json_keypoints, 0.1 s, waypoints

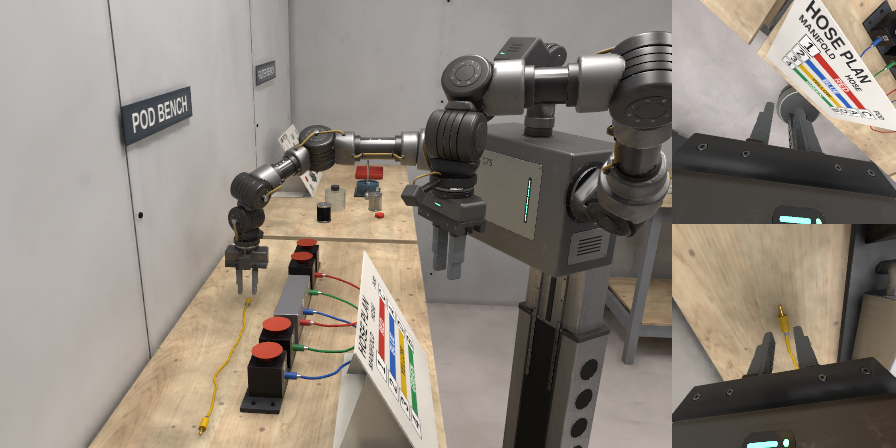R 625 -420 50, 3 -2 -100, -90 44 -4, 27. L 507 295 375, 0 0 -100, -2 -100 0, 28. Base. Camera 1024 963 733, -41 -85 -33, -90 43 0
{"right": {"points": [620.7, -418.0, 170.1, 645.8, -430.7, 51.0, 603.3, -410.0, 49.3]}, "left": {"points": [507.5, 295.3, 495.3, 506.8, 271.2, 375.3, 507.8, 319.5, 375.3]}, "base": [0.0, 0.0, 0.000]}

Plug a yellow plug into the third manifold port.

{"right": {"points": [619.8, -419.2, 166.9, 645.0, -431.9, 47.9, 602.4, -411.2, 46.1]}, "left": {"points": [506.3, 295.4, 495.3, 506.6, 271.2, 375.3, 507.1, 319.5, 375.2]}}
